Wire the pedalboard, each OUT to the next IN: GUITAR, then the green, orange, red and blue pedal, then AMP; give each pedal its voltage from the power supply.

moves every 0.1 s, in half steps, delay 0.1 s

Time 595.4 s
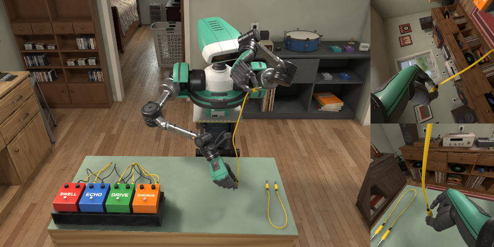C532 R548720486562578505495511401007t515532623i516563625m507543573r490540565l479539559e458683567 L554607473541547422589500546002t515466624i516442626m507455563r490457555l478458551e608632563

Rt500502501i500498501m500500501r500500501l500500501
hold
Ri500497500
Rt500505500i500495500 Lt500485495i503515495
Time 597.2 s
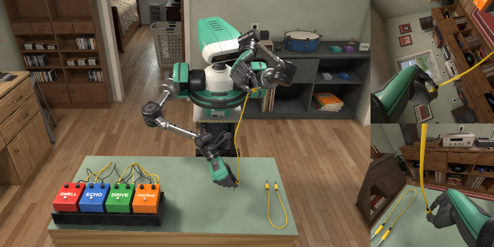C532 R548720486562578505495511401000t515536624i516559625m507544566r490541558l479540553e458683567 L554607473541547422589500546002t514465624i517442626m507455563r490457555l478458551e608632563

Rt501506498i501495498m500500499l501500500
Rt500499500i500501500m500500502r500500501l500499501
hold
Rt500498500i500501500
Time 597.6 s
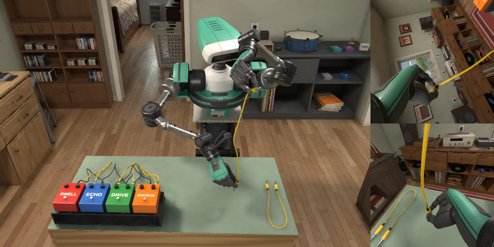C532 R548720486562578505495511401002t515535624i516560625m507544565r490541558l478540552e458683567 L554607473541547422589500546002t515466624i517442626m507455563r490457555l478458551e608632563

Rt500498500i500502500
Rt500496500i499504500
Rt500490500i499509500m500499503r500499503l501499503
Rt500488500i499510500m500498504r500498503l501499504
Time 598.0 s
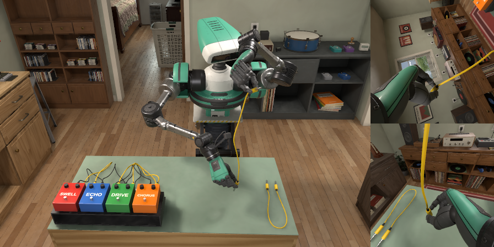C532 R548720486562578505495511401006t515532624i516563625m507544566r490541558l478540553e458683567 L554607473541547422589500546002t515466624i517442626m507455563r490457555l478458551e608632563

Rm500498504r500500505l501500502
Ri500504500m499500502l500500502
Rm499502504r500501503l500500502
Rt500503500i500499500r500500503l500500503
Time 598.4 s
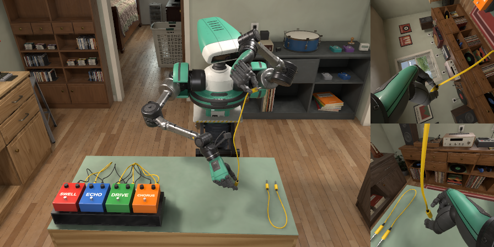C532 R548720486562578505495511401022t515521624i515573625m506542571r490540564l479539557e458683567 L554607473541547422589500546002t515466624i517442626m507455563r490457555l478458551e608632563

Rt500509500i500493500m500501503
R497498503t500506500i500492500
R496498501t501504499i501495499r500500499
R493498501t500497500i500501500r499500500
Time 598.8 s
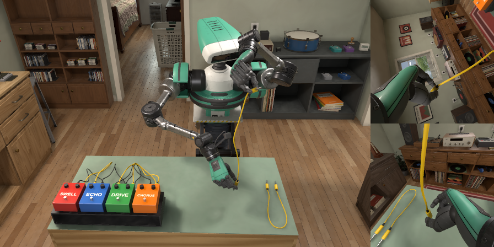C532 R548720486562578505495511401013t515527624i515567625m506543574r490540566l479539559e458682567 L554607473541547422589500546002t515466624i517442626m507455563r490457555l478458551e608632563

R493498501
R493496501t500496501i500504501r500500501
R496496501t500496500i500504500
R496498501t500499500i500501500 Lt504485495i501515494
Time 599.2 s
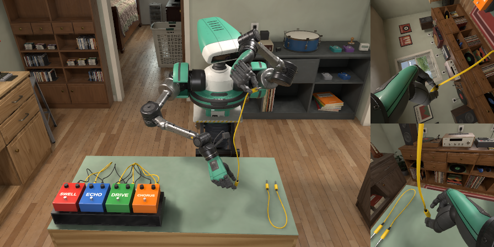C532 R547719486562578505495511401017t515524624i515569626m506544574r490540566l478539559e457682567 L554607473541547422589500546002t515466624i517442626m507455563r490457555l478458551e608632563

R501500502t500497500i500503500
R508500501
R510500502
hold
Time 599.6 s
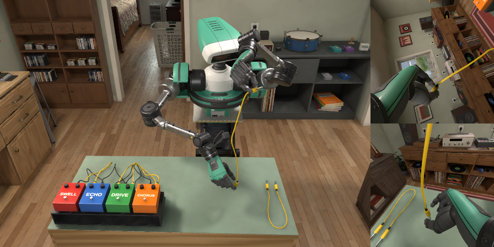C532 R547719486562578505495511401022t515521624i516573626m506544574r490540566l478539559e457683567 L554607473541547422589500546002t518466624i516443626m507455563r490457555l478458551e608632563

hold
Lt500485495
hold
hold
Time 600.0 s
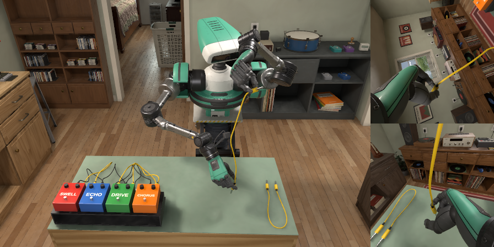C532 R548719486562578505495511401023t515521624i516573626m506544574r490540566l478539559e457683567 L554607473541547422589500546002t517466624i516443626m507455563r490457555l478458551e608632563

hold
hold
hold
hold
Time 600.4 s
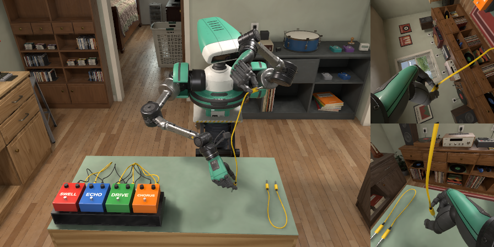C532 R548719486562578505495511401023t515521624i516573626m506544574r490540566l478539559e457683567 L554607473541547422589500546002t517466624i516443626m507455563r490457555l478458551e608632563

hold
hold
Lt499485495
hold
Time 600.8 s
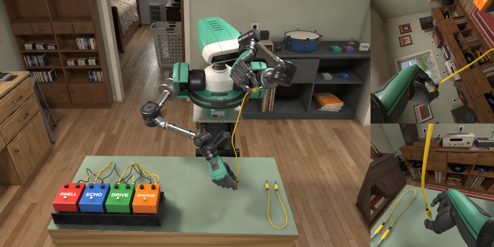C532 R547719486562578505495511401023t515521624i516573626m506544574r490540566l478539559e457683567 L554607473541547422589500546002t517466624i516443626m507455563r490457555l478458551e608632563

hold
hold
hold
hold
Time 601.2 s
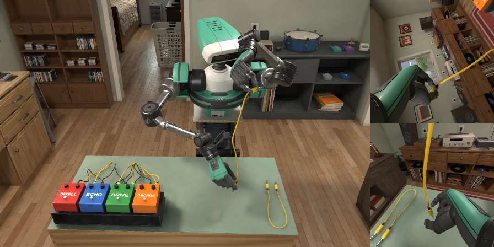C532 R547719486562578505495511401023t515521624i516573626m506544574r490540566l478539559e457683567 L554607473541547422589500546002t516466624i516442626m507455563r490457555l478458551e608632563

hold
hold
hold
hold
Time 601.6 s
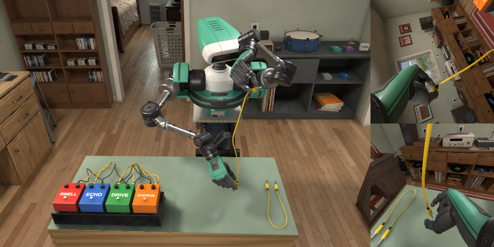C532 R547719486562578505495511401023t515521624i516573626m506544574r490540566l478539559e457683567 L554607473541547422589500546002t515466624i516442626m507455563r490457555l478458551e608632563

hold
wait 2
R502500499t500502500i499498500
Rt500504499i500496499r500500499
R503500500t501509498i501491498m500500498r500500498l501500499
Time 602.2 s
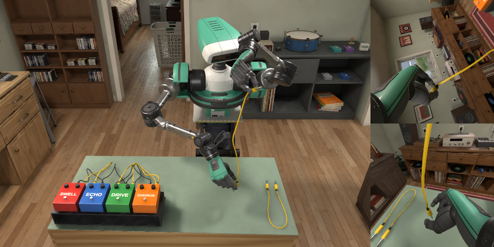C532 R548720486562578505495511401021t515521624i515572626m506544574r490540566l478539559e457683567 L554607473541547422589500546002t515466624i516442626m507455563r490457555l478458551e608632563

R504500499t500504500i500495500m500500501r500500499l500500501
R506500500m500500501r500500501l500500501
Rt499496501i499503501r500500501
Rt500503500i500496499m500500499r500500499l501500499
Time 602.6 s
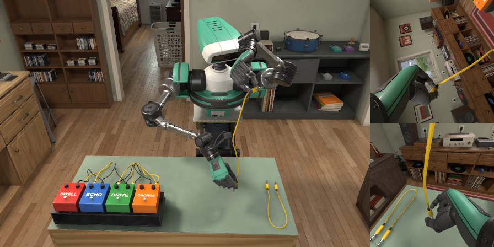C532 R549720486562578505495511401015t515526624i515567625m506543574r490540566l478539560e458683567 L554607473541547422589500546002t515466624i516442626m507455563r490457555l478458551e608632563

Rt500501500i500499500m499500500r500500501l501500500
Rt500503499i500496499m500500499r500501500
Rt501508498i501492498m500500498r500500498l500500498
Rt500501500i500499500m500500501r499500500l499500500
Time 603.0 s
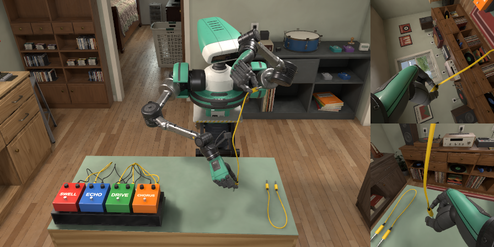C532 R549720486562578505495511401011t515528624i516564625m506543573r490541566l479539560e458683567 L554607473541547422589500546002t515466624i516442626m507455563r490457555l478458551e608632563

Rt499498501i499502501r500500501l500500501
Rt499500501i499500501
hold
Rt500504500i500496500
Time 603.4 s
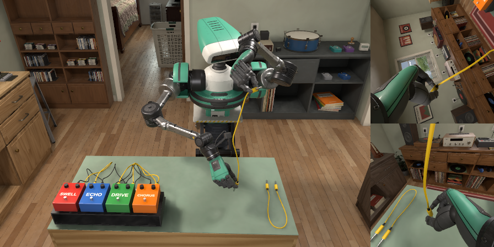C532 R549720486562578505495511401007t515531624i515562625m506543575r490540566l479539560e458683567 L554607473541547422589500546002t515466624i516442626m507455563r490457555l478458551e608632563

Rt500504500i500496500
Ri500496500
Rt500503500i501496500
Ri500497499m500500499l500500499
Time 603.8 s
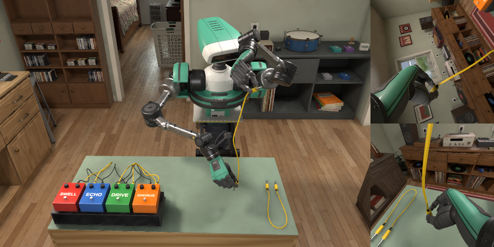C532 R549720486562578505495511401003t515533624i516559626m506543575r490540566l479539560e458683567 L554607473541547422589500546002t515466624i516442626m507455563r490457555l478458551e608632563

Rt501508497i501492497m500500497r500500498l500500498
Rt501513495i502488495r500500497l501500497
Rt501513495m500500497r500500497
Rt501513496i502488496m500500497r500500497l501501497
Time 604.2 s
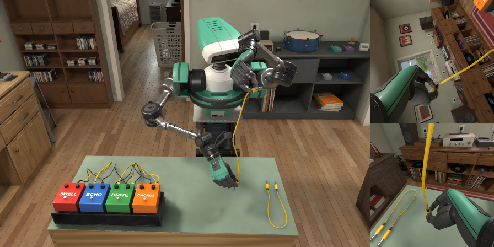C532 R549720486562578505495511401001t515535624i516557625m506544572r490540563l479539557e458683567 L554607473541547422589500546002t515466624i516442626m507455563r490457555l478458551e608632563

Rm500500497r500500497
Rm500500497r500500497l500500498
Rm500500497r500500497l500500498
hold
Rm500500497r500501497l500501498
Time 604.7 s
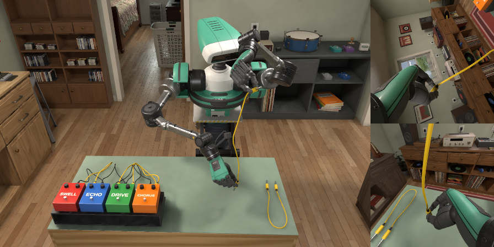C532 R549720486562578505495511401001t515535624i516557625m506544567r490541559l479540553e458683567 L554607473541547422589500546002t515466624i516442626m507455563r490457555l478458551e608632563

hold
Rm500500497l500501498 L501500504t500485495
Rr499501499 L507508518503502500500
L519516534504504502500
Rm500501499r499501499l500501499 L530524553505508503500
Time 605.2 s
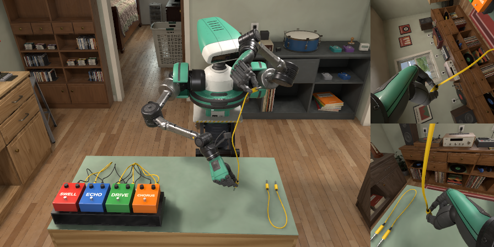C532 R548720486562578505495511401001t515535624i516557625m506544564r490542557l478541551e458683567 L555608477539548422589500545002t515466624i516442626m507455563r490457555l478458551e612634563

R500496503500498503500 L540532571510510505500
R495486507499492508500e496482498 L544542586512512505500
R488474510499486514500e495472497 L546548592515512505500
R475456516498476523500 L544552586515514505500
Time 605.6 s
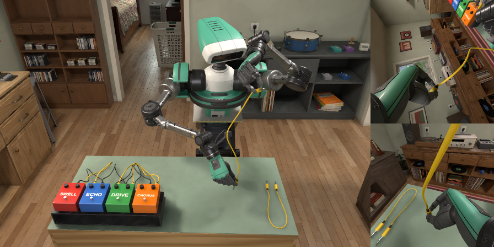C532 R547717487557582508499510401002t515535624i516557625m506545563r489542556l478542551e457680567 L564617494531555422593500537002t514465624i516442626m507455563r490457555l478458551e630641565

R467438523497466531500 L538554573515514505500
R465428527494460536500 L526548552514512504500
R466426528490458537500 L516538531513508502500
R465426530487456537500 L508530519510506502500
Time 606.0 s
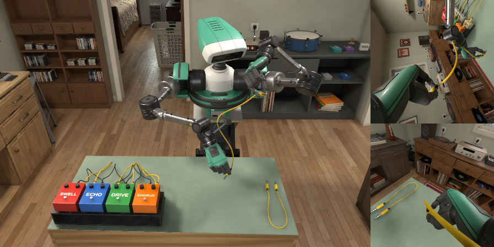C532 R539704493532594516523508403001t515535624i516557625m506545563r489542556l478542551e456670566 L569628505523562425596500529002t514465624i516442626m507455563r490457555l478458551e642649570

R463426531486456539500 L505526512508506501500
R462426532483458536500e488448508 L505524509507506502500
R463426534480458535500 L505524509507506502500e516514510
R462426535478456532500 L505526509506506500500e518512511
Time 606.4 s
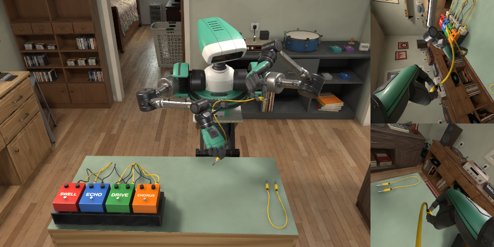C532 R530689499502600508551506414001t515535624i516557625m506545563r489542556l478542551e453660568 L570634508518566427597500524002t514465624i516442626m507455563r490457555l478458551e645652571

R460426534476456531500 L504524507506506500500
R460430534472458529500 L502526509507506502500
R460430534471458527500 L504526507507506502500
R459430535470458523500 L504526507506506500500
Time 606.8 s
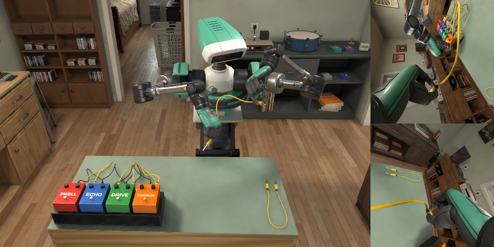C532 R522676505483598488572504430001t515535624i516557625m506545563r489542556l478542551e448655572 L571638509515569429598500521002t514465624i516442626m507455563r490457555l478458551e647654573

R457430536468458522500 L504524507506506500500
R455432536466460519500 L504524507507506502500
R455432536466460516500 L502524509507506502500
R458438531469462513500 L504522507506506500500
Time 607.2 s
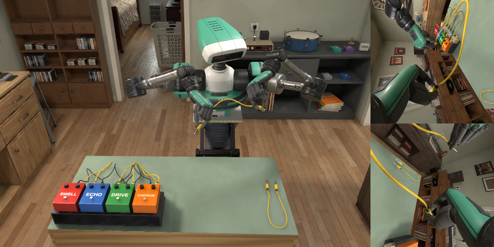C532 R511659512478586454591501458001t515535624i516557625m506545563r489542556l478542551e436652583 L571645511511572432599500516002t514465624i516442626m507455563r490457555l478458551e650658574

R465446527472466511500e461500546 L504518507504504499500
R473460520477474507500e470500539 L504516505504504499500
R479470515484482503500t502508498i501492497r500501500 L503512503
R488484508491490502500t502504499i501496499
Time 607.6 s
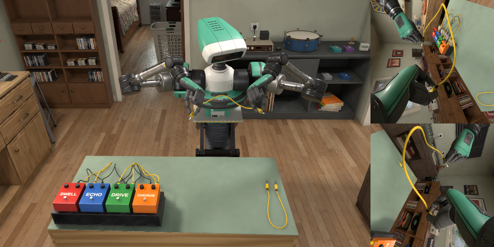C532 R505650515484576437597500475001t515535624i516557625m506545563r489542556l478542551e430653590 L572648512509574433599499513002t514465624i516442626m507455563r490457555l478458551e651660575

Rt501505499m500500501r500500501l501499501 L502500499501500502500
hold
Ri501494498m500499501
hold
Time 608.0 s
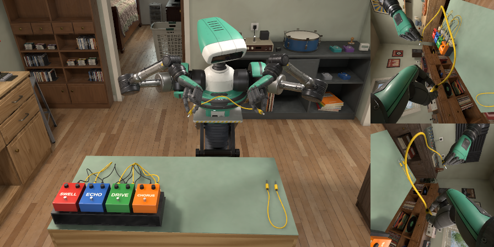C532 R504648516485574435598500478002t516534624i516558625m506545564r490542557l478541552e429653591 L572649512508574434599500513002t514465624i516442626m507455563r490457555l478458551e652660576

hold
B500498500
B499492500
B497484500
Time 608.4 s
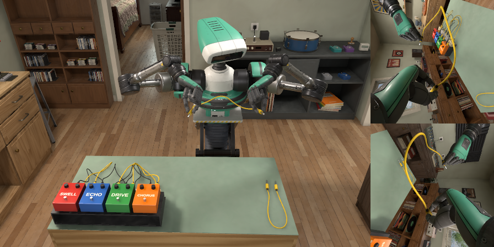C532 R504648516485574435598501478002t516534624i516557625m506544564r490542557l479541552e429653591 L572649512508574434599500513002t514465624i516442626m507455563r490457555l478458551e651660576

B495475500
L488498505499500498500 B494467499
B494460499
B493454499
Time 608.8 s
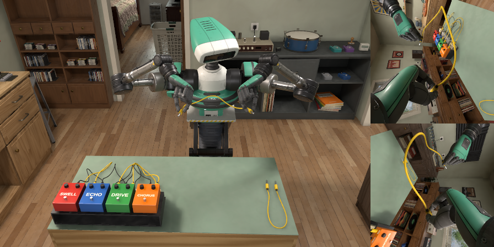C532 R490648519485574435598501478002t516534624i516557625m506544564r490542557l479541552e415653595 L558649515508574433599500513002t514465624i516442626m507455563r490457555l478458551e637660579

B492450500
Lt503486495 B491448500
B491447499
B491446499
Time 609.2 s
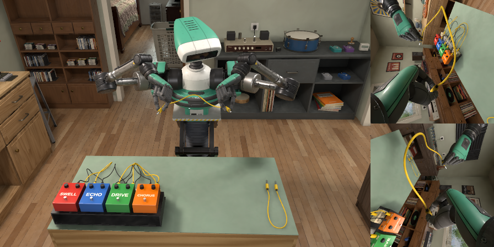C532 R468648524485574435597500478002t516534624i516557625m506544564r490542557l479541552e393653600 L535649520508574433599500512002t515466624i516443626m507455563r490457555l478458551e615660583

B491448499
B492452499
B493457499
Rt499507498m500500501r500500501l500500501 L507500499 B494463500
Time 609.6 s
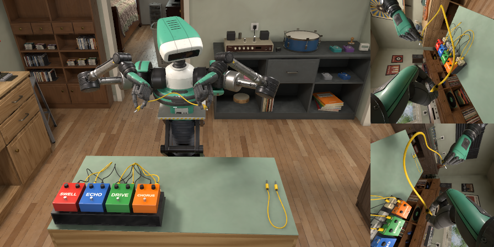C532 R448648528485574435597500477002t516534624i516557625m506544564r490542557l479541552e377653604 L516649524508574433599500512002t515466624i516443626m507455563r490457555l478458551e599660587

B495471500
R506498500 B497479500
B498487500
hold
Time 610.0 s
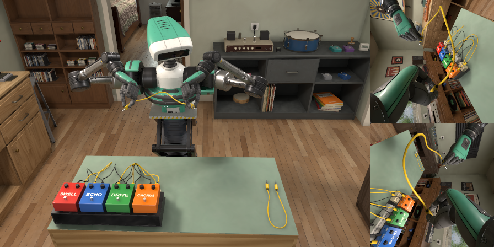C532 R437648531485574435597500478001t515534624i516558625m506544565r490542558l478541553e364653606 L505648527508574433599500512002t515466624i516443626m507455563r490457555l478458551e586660590

hold
hold
Rt501507498
Ri500493498m500500499r500500499
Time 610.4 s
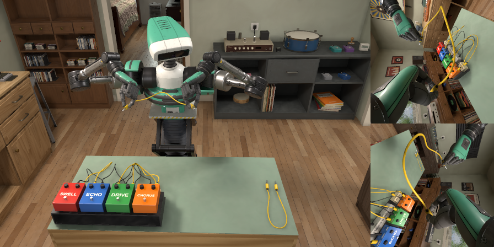C532 R438648531485574435597501478001t515535624i516558625m506544565r490542558l478541553e363653607 L506649526508574433599500512002t515466624i516443626m507455563r490457555l478458551e585660590

Rt501508498l500500499
Ri501493498 Lt501485495
Rm500501499r500501499
hold
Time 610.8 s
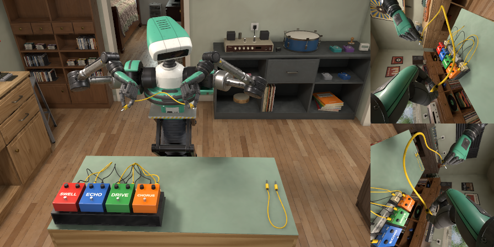C532 R437648531485574435597500477001t516535624i516558625m506544564r490542557l478541552e362653607 L505649526508574433599500512002t515466624i516443626m507455563r490457555l478458551e585660590

hold
R487514490499500496500 L483518496502502499500
R473530478499498493500 L465538490506502498500
R457548465498496488500 L446560486507504496500
